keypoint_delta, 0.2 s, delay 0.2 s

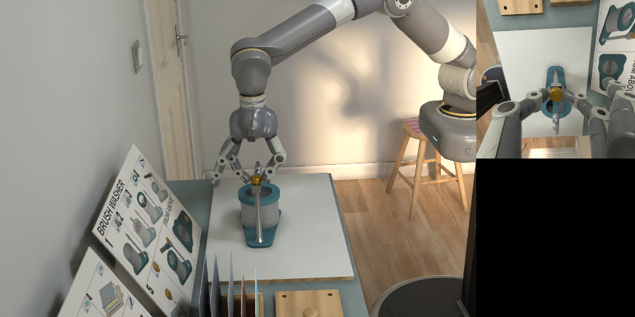R 2 640 1306, -1 100 0, -99 -1 12, 24, tips 0 -24 176, 30 95 176, 0 23 179, -30 96 176. Camera 1668, -3 42 91, 100 6 0

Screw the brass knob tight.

R503472503520500497482500502t500490500i500521489m500509499r500518490
